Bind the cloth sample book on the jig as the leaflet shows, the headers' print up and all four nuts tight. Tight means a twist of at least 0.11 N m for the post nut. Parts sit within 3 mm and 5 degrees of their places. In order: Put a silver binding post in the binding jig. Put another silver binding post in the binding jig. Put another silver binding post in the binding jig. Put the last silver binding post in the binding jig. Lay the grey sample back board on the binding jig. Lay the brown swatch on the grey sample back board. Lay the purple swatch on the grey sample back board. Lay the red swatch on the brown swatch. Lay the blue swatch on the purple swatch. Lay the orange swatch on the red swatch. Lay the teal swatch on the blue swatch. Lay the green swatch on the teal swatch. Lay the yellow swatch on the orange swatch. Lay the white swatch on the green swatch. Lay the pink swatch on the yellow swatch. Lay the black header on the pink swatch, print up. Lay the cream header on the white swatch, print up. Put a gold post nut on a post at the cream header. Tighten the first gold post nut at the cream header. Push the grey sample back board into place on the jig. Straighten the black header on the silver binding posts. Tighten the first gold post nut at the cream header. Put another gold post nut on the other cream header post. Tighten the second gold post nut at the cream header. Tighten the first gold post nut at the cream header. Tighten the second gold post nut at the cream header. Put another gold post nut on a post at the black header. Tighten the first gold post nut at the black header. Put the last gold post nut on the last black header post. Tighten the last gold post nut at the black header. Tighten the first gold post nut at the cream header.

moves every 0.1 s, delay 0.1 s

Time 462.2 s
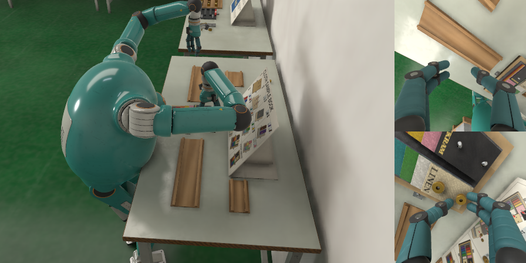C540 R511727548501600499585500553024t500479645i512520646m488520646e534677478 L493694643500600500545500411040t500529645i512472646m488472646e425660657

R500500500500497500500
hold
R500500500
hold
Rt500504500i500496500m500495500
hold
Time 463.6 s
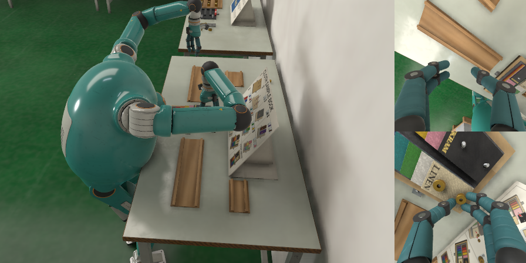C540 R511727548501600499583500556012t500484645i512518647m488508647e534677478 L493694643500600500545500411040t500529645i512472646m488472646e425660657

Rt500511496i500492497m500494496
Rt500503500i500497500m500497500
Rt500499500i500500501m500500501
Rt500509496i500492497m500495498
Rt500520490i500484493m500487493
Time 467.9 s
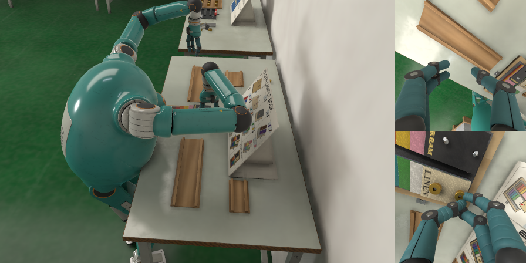C540 R511727547501600499595499532000t500503639i512512646m488485638e534678478 L494694642500600500545500411040t500529645i512472646m488472646e425660657

Ri500479491
hold
Ri500478490
Rm500497499
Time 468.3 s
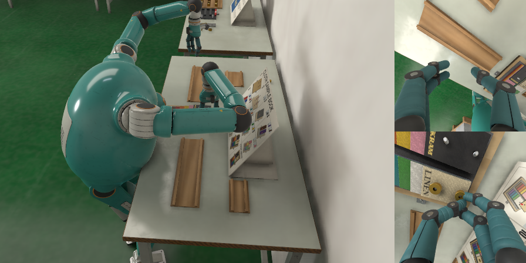C540 R511727547501600499595499532000t500503639i512512646m488485638e534677478 L493694642500600500545500411040t500529645i512472646m488472646e425660657

hold
hold
hold
hold
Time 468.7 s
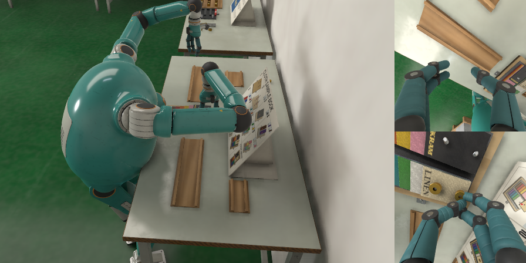C540 R511727547501600499595499532000t500503639i512512646m488484638e534677478 L493694642500600500545500411040t500529645i512472646m488472646e425660657

R497500505t500509495i500484493m500499499
R498500504t500503499i500495499
Rt500499500i500501500m500501500
Rt500498500i500502500m500502501
Rt500496500i500503499m500504500
Rt500494501i500504499m500507501
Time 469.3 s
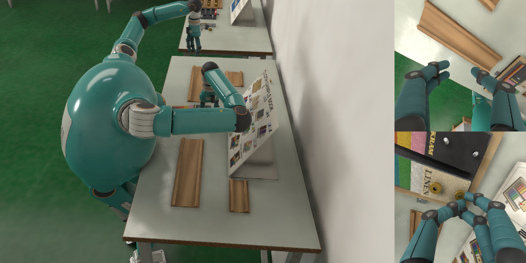C540 R511727547501600499595499532000t500502639i512514647m488485638e534677477 L493694642500600500545500411040t500529645i512472646m488472646e425660657

Rt500480505i500511500m500526506
R497501504t500473506i500508500m500525507
Rt500471507i500503500m500522507
R495500503500499501500t500479508i500498500m500524508
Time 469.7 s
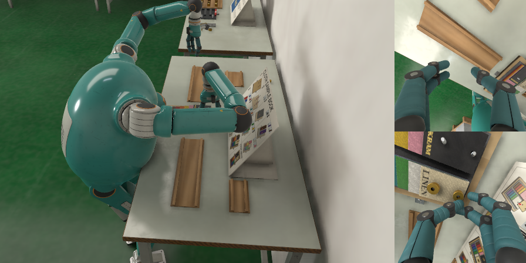C540 R512727547502600499595499532000t500497637i512522646m488495638e534677477 L494694642500600500545500411040t500529645i512472646m488472646e425660657

Rt500482508i500498500m500525509
R493500503
Rt500481508
Rt500478508
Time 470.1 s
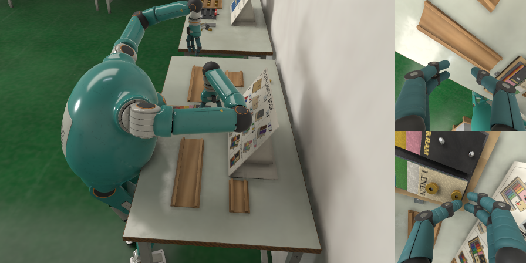C540 R513727547502600499595499532006t500495639i512520646m488516646e534677477 L494694642500600500545500411040t500529645i512472646m488472646e425660657

Rt500475509
Rt500471509
Rt500468509m500501500
R492502499t500465509
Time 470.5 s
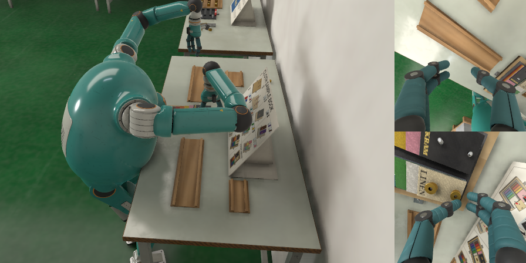C540 R513727548502600499595498532009t500493640i512520646m488519646e534677477 L494694642500600500545500411040t500529645i512472646m488472646e425660657

R492503496t500463508
R491503494t500463507
R499502494t500493501
R502502496t500505500
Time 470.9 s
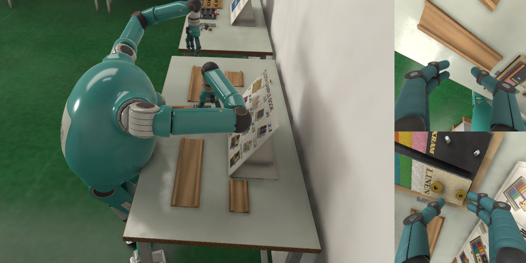C540 R511727546501600499594499533044t500459648i512520646m488520646e534677476 L493694643500600500545500411040t500529645i512472646m488472646e425660657

Rt500514499
Rt500516497
Rt500515497
Rt500515496
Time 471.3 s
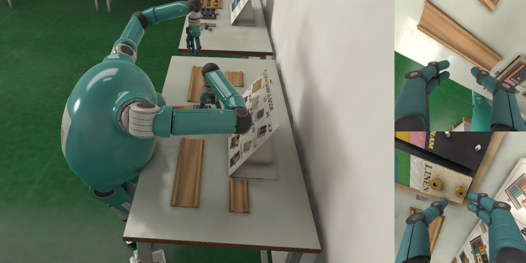C540 R511727545500600499594500533034t500469647i512520646m488520646e534678475 L493694642500600500545500411040t500529645i512472646m488472646e425660657

Rt500514497
Rt500513496
Rt500513496
Rt500513496
R502497503t500513496
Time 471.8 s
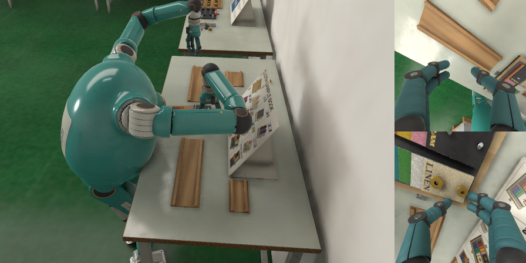C540 R511728544500600498594500534027t500476646i512520646m488520646e534678475 L493694642500600500545500411040t500529645i512472646m488472646e425660657

R502494504
R502491504t500512496
R500492501t500497501
R500493499t500492503
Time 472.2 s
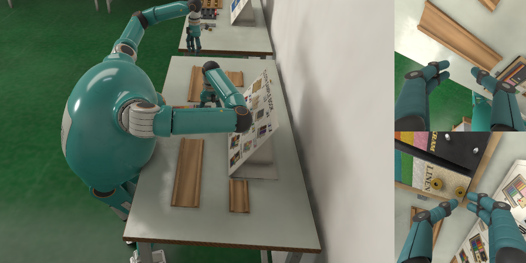C540 R512725546501600499594500533015t500488642i512520646m488520646e534677475 L493694643500600500545500411040t500529645i512472646m488472646e425660657

R500495499
Rt500495502
hold
hold
R500500501500492500500
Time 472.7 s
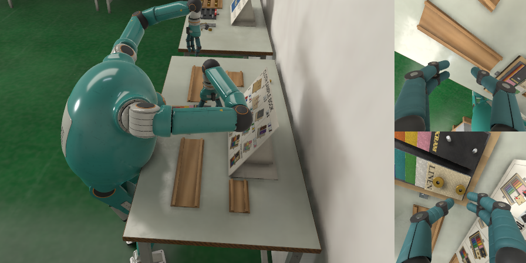C540 R512723545501600499594500533023t500480646i512520646m488520646e534675475 L493694643500600500545500411040t500529645i512472646m488472646e425660657

R500500501500483500500
R500501502500473500500
R499501502500465500500e500497501
R499501502500462500500e500496501
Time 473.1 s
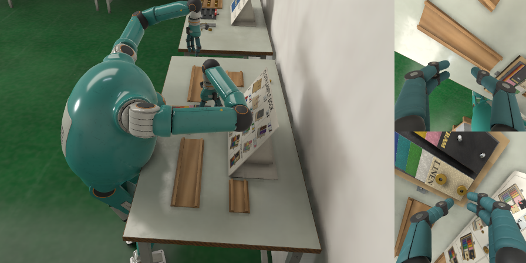C540 R512723546501600500584500555024t500479646i512520646m488520646e534675476 L493694643500600500545500411040t500529645i512472646m488472646e425660657

R500500502500462500500
R500500502500462500500
R500500503500462500500
R499500502500462500500
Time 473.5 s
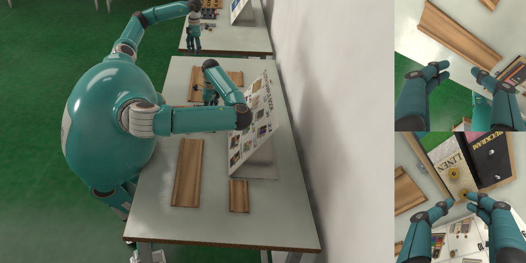C540 R511724547501600500540500592024t500479646i512520646m488520646e534674476 L493694643500600500545500411040t500529645i512472646m488472646e425660657

R499500502500462500500
R499500502500462500500
R500500502500462500500
R500500502500462500500
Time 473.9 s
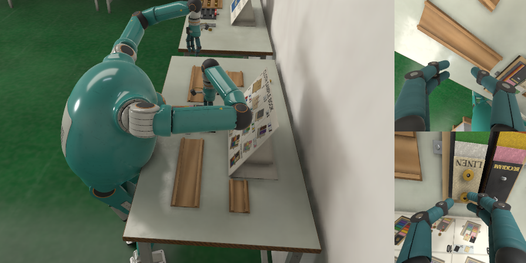C540 R511724548501600500483500599024t500479646i512520646m488520646e534675477 L493694643500600500545500411040t500529645i512472646m488472646e425660657

R500501502500462500500
R499501502500462500500
R499500502500462500500
R500500502500462500500e500496502
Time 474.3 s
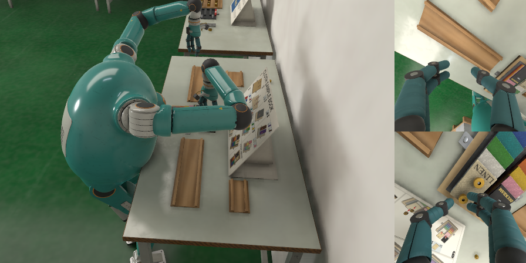C540 R511724549500600501432500573024t500479646i512520646m488520646e534675478 L493694643500600500545500411040t500529645i512472646m488472646e425660657

R500500502500464500500
R500500502500471500500
R499500502500478500500
R500500501500488500500
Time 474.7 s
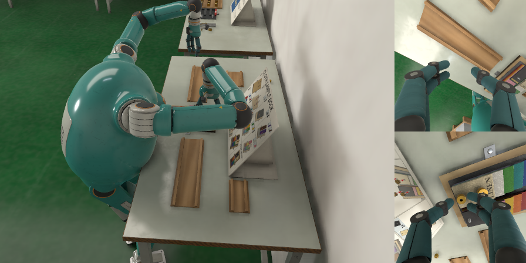C540 R511724550500600501404499529024t500479646i512520646m488520646e534674478 L493694643500600500545500411040t500529645i512472646m488472646e425660657

hold
hold
hold
R500502499
R500504499
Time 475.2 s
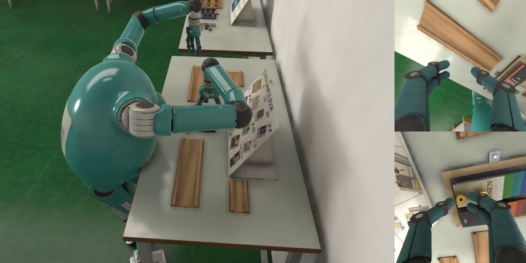C540 R511724550500600501402499519024t500479646i512520646m488520646e534674479 L493694643500600500545500411040t500529645i512472646m488472646e425660657

R500506500
R500506500
R500505500
R500504499
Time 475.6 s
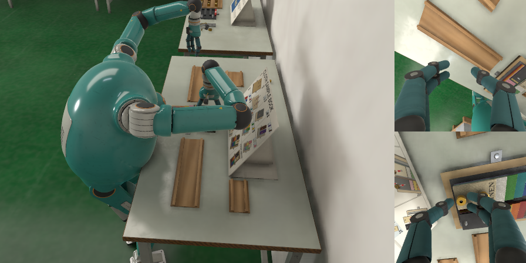C540 R511726550500600501402499519024t500479646i512520646m488520646e534675478 L493694643500600500545500411040t500529645i512472646m488472646e425660657

hold
hold
Rt500505500i500496500m500496500
hold
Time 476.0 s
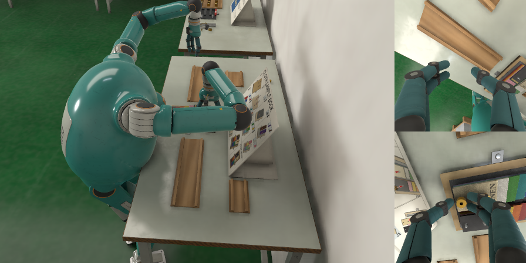C540 R511727549500600501402499519024t500479646i512520646m488520646e534676478 L493694643500600500545500411040t500529645i512472646m488472646e425660657

Rt500505500i500496500m500496500
Rt500505500i500495500m500495500
hold
Rt500501500i500495500m500501500
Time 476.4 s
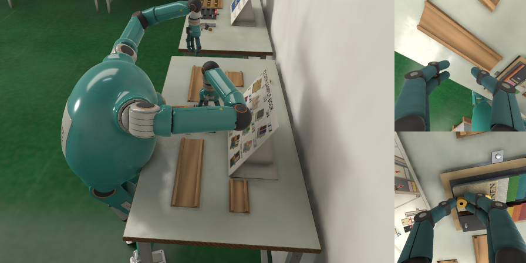C540 R511727549500600501402499519014t500485646i512515646m488516647e534676478 L493694643500600500545500411040t500529645i512472646m488472646e425660657

Rt500504498i500499499m500497499
Rt500510496i500495498m500492497
Rt500515493i500492496m500488495
Rt500509496i500496498m500492497
Rt500510496i500497499m500491497
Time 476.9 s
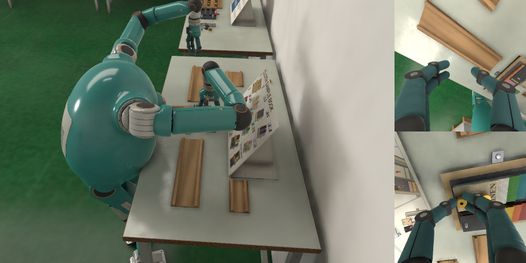C540 R511727549500600501402500519009t500487645i512511645m488515647e534676478 L493694642500600500545500411040t500529645i512472646m488472646e425660657

Rt500510496m500490497
hold
Rt500512495i500496499m500489496
Rt500514494i500495498m500487495
Rt500515493i500494498m500486495
Ri500495498m500486494
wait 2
R500500501500507500500
R499500501500514500500
R499499501500517500500
